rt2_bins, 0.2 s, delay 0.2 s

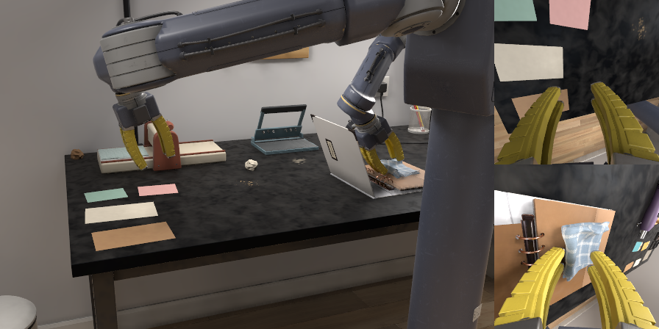R 331 -265 802, -20 -53 -83, -30 -77 56, 43. L 564 399 902, -9 -28 -95, -28 -91 30, 51. Camera -435 1034 1256, 70 -65 -30, -68 -73 0

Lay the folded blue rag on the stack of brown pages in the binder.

0 130 124 149 146 121 128 131 128 128 128 128 128 128 140
